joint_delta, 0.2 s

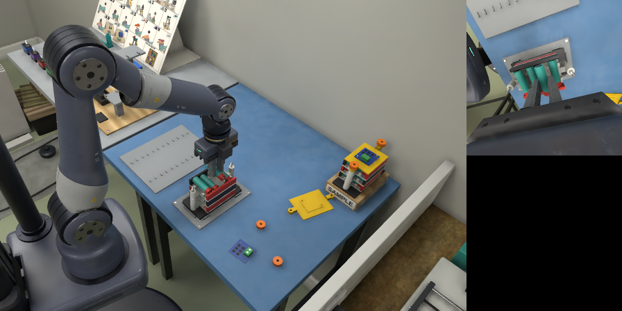R joints -6 18 102 0 60 -98, 418 35 108, 0 0 -100, 97 24 0, 17. Torso joints 520. Base. Camera 72 -612 878, 38 61 -70, 87 -49 4

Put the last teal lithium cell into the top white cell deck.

R503513508500478498483 B500500500
